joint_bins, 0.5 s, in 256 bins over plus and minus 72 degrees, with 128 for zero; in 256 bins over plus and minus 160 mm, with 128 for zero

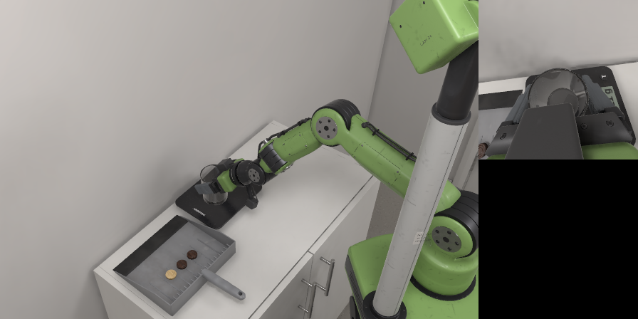R joints -39 68 16 83 8 -23 -10, 455 478 79, 53 58 -61, 74 -67 0, 83. Torso joints 255. Camera -602 514 1128, 73 -8 -68, -11 -99 0

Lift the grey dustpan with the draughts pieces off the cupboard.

128 128 128 128 129 129 128 255 128
